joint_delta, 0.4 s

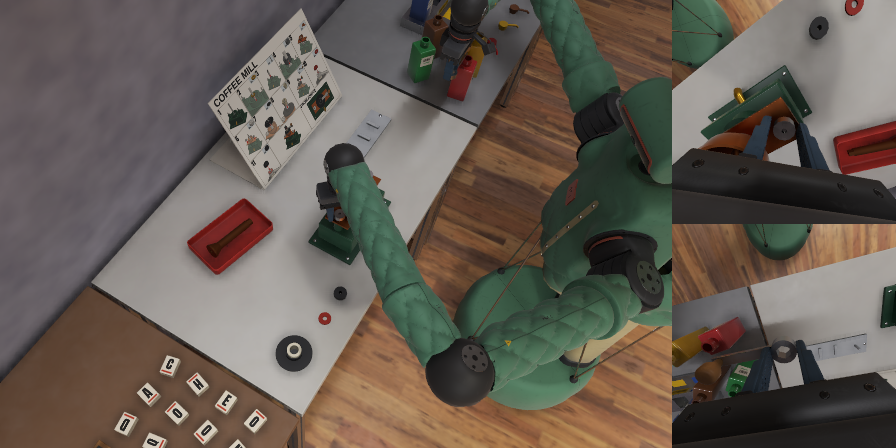R joints 116 67 -84 130 -62 106 -91, 509 -303 241, 0 0 -100, 38 93 0, 33. L joints 116 40 -106 105 109 -86 -5, 741 135 143, 0 0 -100, 92 39 0, 36. Torso joints 481. Camera 691 897 1384, 4 -51 -86, -99 -15 4

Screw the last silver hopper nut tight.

R501499500499501502500467 L501500499501498501489464 T499
